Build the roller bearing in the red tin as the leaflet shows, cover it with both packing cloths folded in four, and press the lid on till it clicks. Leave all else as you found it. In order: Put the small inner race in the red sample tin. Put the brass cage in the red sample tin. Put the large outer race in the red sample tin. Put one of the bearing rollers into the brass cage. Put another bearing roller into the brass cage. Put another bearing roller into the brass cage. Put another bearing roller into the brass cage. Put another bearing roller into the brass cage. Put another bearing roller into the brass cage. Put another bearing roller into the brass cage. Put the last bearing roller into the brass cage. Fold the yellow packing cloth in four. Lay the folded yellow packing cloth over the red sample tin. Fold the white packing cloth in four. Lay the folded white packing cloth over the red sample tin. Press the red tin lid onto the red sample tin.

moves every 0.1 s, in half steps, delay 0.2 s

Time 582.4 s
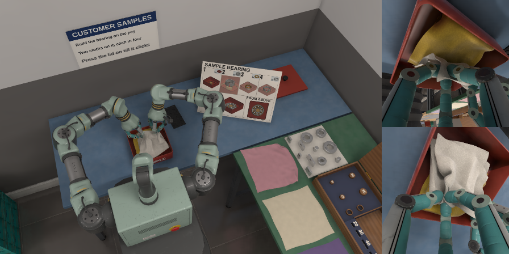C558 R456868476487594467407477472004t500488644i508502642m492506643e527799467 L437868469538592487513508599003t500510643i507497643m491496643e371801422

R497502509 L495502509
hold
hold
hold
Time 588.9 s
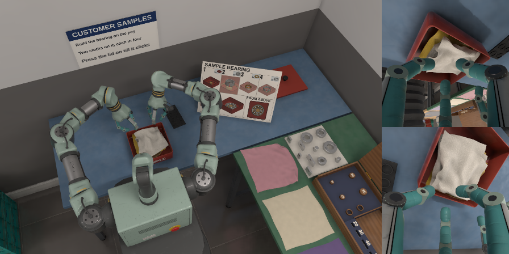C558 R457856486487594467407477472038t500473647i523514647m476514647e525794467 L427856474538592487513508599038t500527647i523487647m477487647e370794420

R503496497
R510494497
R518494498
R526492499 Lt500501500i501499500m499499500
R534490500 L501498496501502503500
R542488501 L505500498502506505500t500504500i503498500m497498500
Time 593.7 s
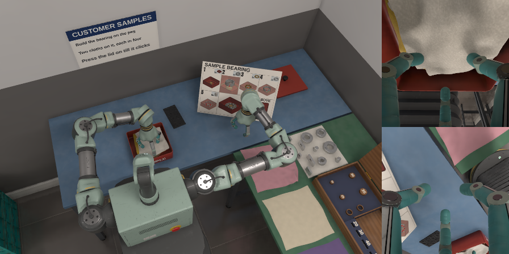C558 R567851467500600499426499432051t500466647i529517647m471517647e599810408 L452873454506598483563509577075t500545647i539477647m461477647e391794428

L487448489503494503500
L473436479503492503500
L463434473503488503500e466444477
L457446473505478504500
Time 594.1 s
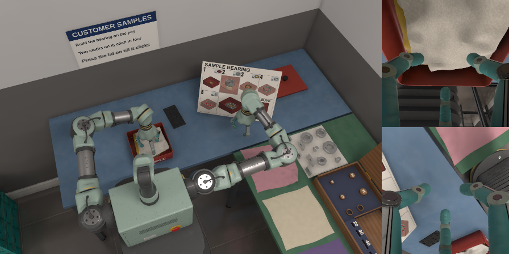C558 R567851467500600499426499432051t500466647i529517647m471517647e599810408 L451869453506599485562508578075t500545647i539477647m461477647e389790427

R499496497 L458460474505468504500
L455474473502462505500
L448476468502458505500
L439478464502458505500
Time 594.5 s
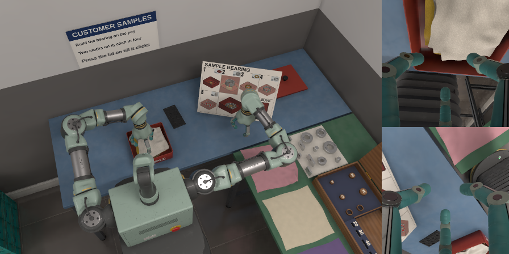C558 R567850467500600499426499432051t500466647i529517647m471517647e599810408 L444859449505599488550508586075t500545647i539477647m461477647e381781422

L432476460504458506500
L429476456505458504500
L429476455505458504500
L429478455502456505500
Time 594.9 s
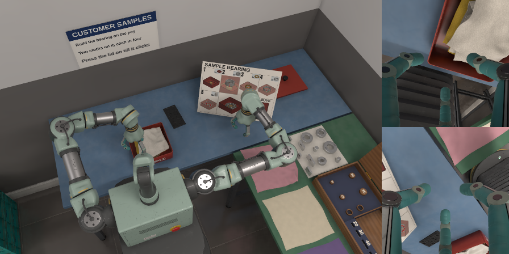C558 R567851468500600499426499432051t500466647i529517647m471517647e599810408 L435856444505599491531507595075t500545647i539477647m461477647e373778417

L431478457502456505500
L431478457502456505500
L431476455502458505500
L429476455502458505500
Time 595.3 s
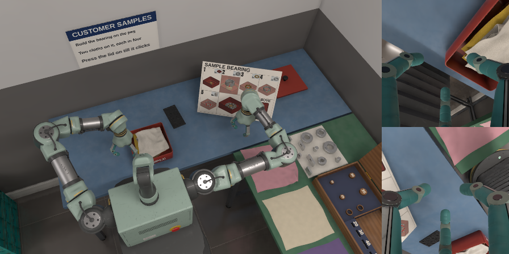C558 R567851467500600499426499432051t500466647i529517647m471517647e599810408 L422852436504600495502505600075t500545647i539477647m461477647e358774406

L431476455502458505500
L432478458502460505500
L437480462502464505500
L446484467503468503500
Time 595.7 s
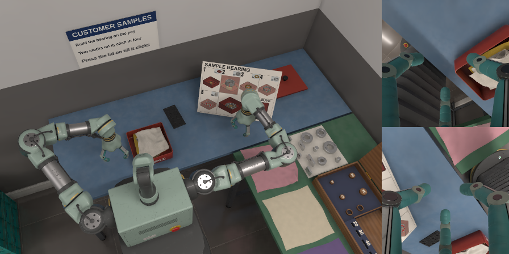C558 R567851467500600499426499432051t500466647i529517647m471517647e599810408 L411849429503600497478503597075t500545647i539477647m461477647e349772396

L457486473503474503500
L467490479501480503500
L478492485501486503500
hold
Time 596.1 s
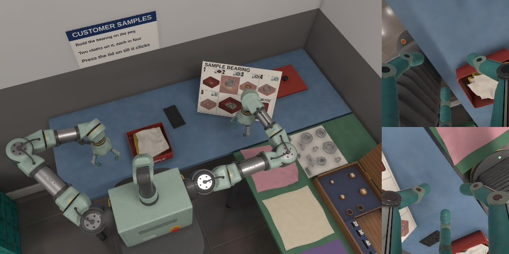C558 R567850467500600499426499432051t500466647i529517647m471517647e599810408 L403846425501600499462501592075t500545647i539477647m461477647e344771389

L493496495
hold
hold
hold
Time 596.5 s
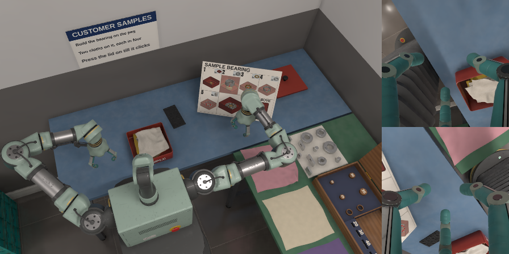C558 R567851468500600499426499432051t500466647i529517647m471517647e599810408 L400846423500600500456500590075t500545647i539477647m461477647e342771387

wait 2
B500498500
B501491500
B501480500
B502469500
B503459500
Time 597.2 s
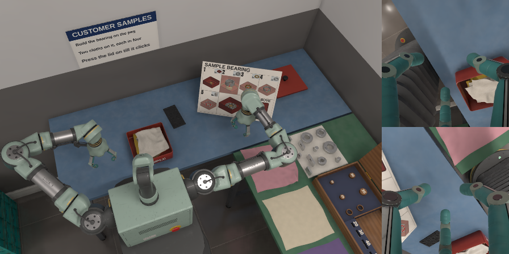C558 R568850468501600499426500432051t500466647i529517647m471517647e602810410 L401846424500600500456500590075t500545647i539477647m461477647e345771388

B504450500
B504444501
L503498499 B504439501
B504436500
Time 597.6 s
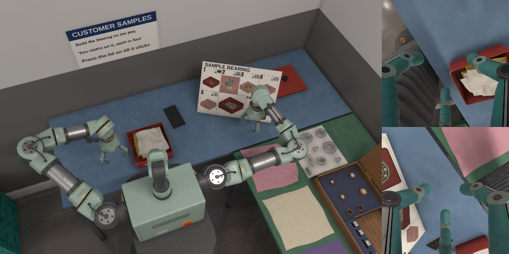C558 R585850475500600499426499432051t500466647i529517647m471517647e620810418 L417846431500600500456500590075t500545647i539477647m461477647e363771396

B504435500
B504437500
B504440501
B504444500
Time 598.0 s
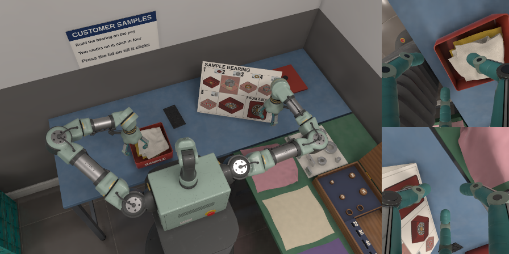C558 R605851485500600499426499432051t500466647i529517647m471517647e638810426 L438846440500600500456500590075t500545647i539477647m461477647e381771404

B504451500
B503459500
B502469501
B501480500
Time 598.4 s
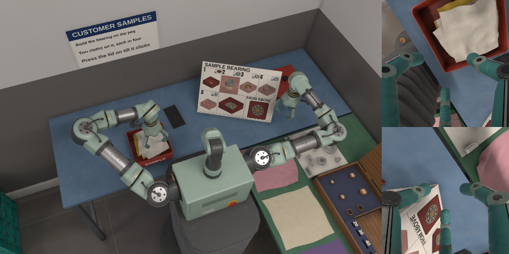C558 R628851495500600499426499432051t500466647i529517647m471517647e662810437 L462846451500600500456500590075t500545647i539477647m461477647e405771414

B501491500
hold
hold
hold
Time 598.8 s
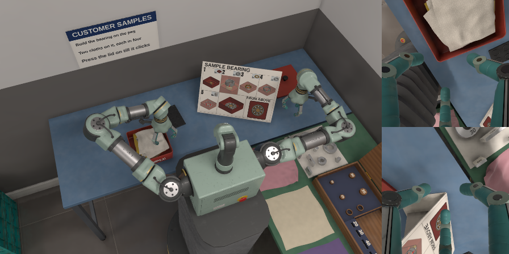C558 R635851498500600499426499432051t500466647i529517647m471517647e667810439 L468846454500600500456500590075t500545647i539477647m461477647e409771416

hold
R505500498502500501500
hold
hold
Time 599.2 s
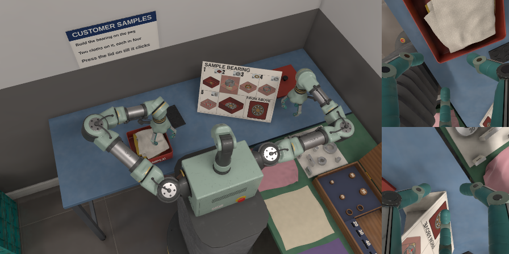C558 R634850498500600499427499432051t500466647i529517647m471517647e667810439 L467846454500600500456500590075t500545647i539477647m461477647e410771417

hold
hold
hold
R501498498
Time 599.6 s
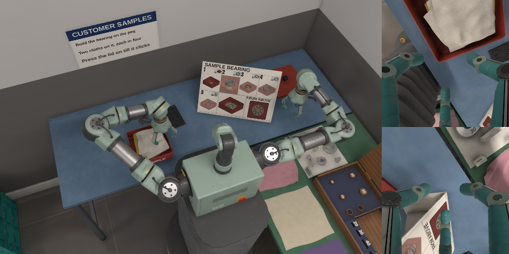C558 R634851498500600500427500432051t500466647i529517647m471517647e667810439 L468846454500600500456500590075t500545647i539477647m461477647e410771417

hold
L496498494
R500496500 L489498490
R505496504503500499500 L478498483
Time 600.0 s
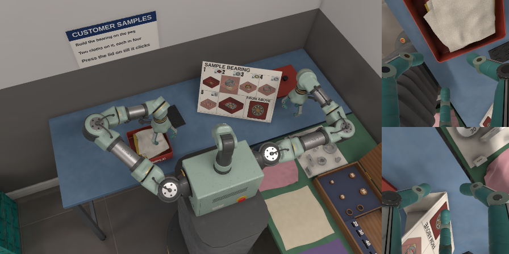C558 R634851498500600500427500432051t500466647i529517647m471517647e667810439 L468846454500600500456500590075t500545647i539477647m461477647e410771417

R511498510504498500500 L465498474
R517500517506498500500 L449498464
R521502523508498501500 L432498453
R528502528511498500500 L418498444
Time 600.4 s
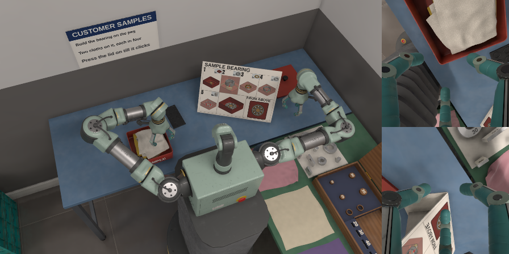C558 R636851500500600501427501432051t500466647i529517647m471517647e667810439 L464846451500600500456500590075t500545647i539477647m461477647e406771411

R532504533513496500500 L408498436
R539506540515496501500 L404498430
R544508548515496501500 L403500428
R546510553517496500500 L407500429500498500500t500502500i501499500m499499500e463536375
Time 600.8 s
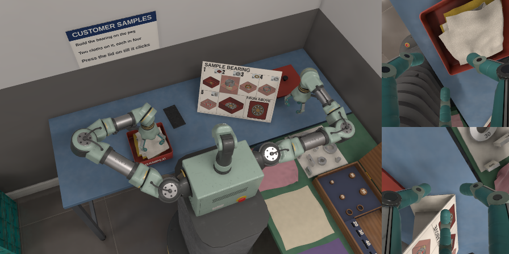C558 R640852504500600506428504431051t500466647i529517647m471517647e667810438 L453846443500600500456500590075t500545647i539477647m461477647e399774399

R547510556517494500500 L414502432501492498500e472540381
R547512558519494501500 L429502439501484496500t500505500i504498500m496498500
R544514561519494501500 L447504448502474494500i504498500m496498500
R536516564522494499500 L458504459503466492500t500506500i506497500m494497500
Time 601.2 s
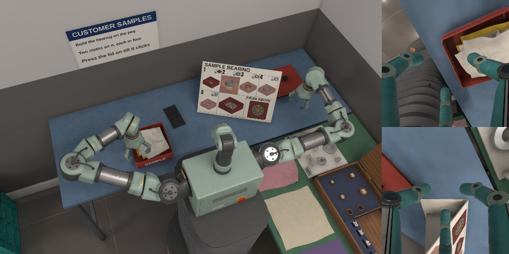C558 R648854515498599515430510429051t500466647i529517647m471516647e667810439 L435846431501600500454500589077t500547647i540477647m460477647e391783372

R528518568522496499500 L466504466505460493500t500505500i505497500m495497500
R519520569522496499500 L468502467505458491500t500506500i506497500m494497500
R512520571522496499500 L470502465505458491500t500505500i505497500m495497500
R506520570522496499500 L470504465503458491500t500506500i506497500m494497500
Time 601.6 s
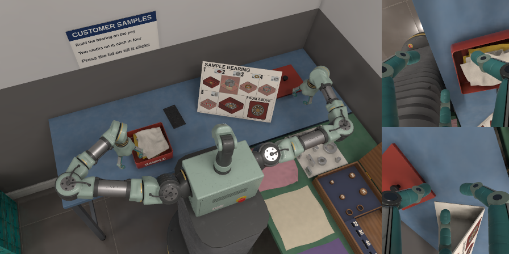C558 R654857526497597526432517429051t500466647i529517647m471516647e666809442 L428847424505600503438501578091t500554647i546473647m454473647e390792360

R501522571522498499500 L470504465503458491500t500505500i505497500m495497500
R497522571522498499500 L472504466505458491500t500506500i505497500m495497500
R494524573522496499500 L472504466506460489500t500506500i505497500m495497500
R493524572519496501500m499501500 L472504466506460489500t500505500i505497500m495497500
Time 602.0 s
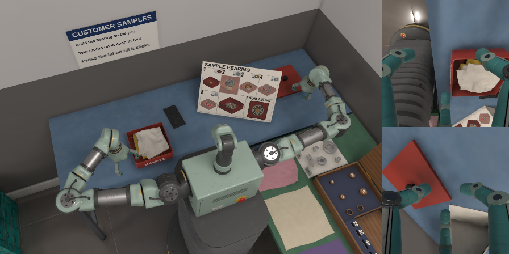C558 R655861537497593535434524429051t500466647i529517647m471516647e664808446 L424848419509599507422503563103t500560647i552470647m448470647e390799352

R489526571517498500500 L472504466506460489500t500506500i505497500m495497500
R485528569513498500500t500499500i501501500e464488557 L472504466505458491500i504497500m496497500
R481528568e458490568 L472504466503458491500t500506500i505497500m495497500
R480526565t500499500m499500500e452492572 L472504466503458491500t500505500i505497500m495497500
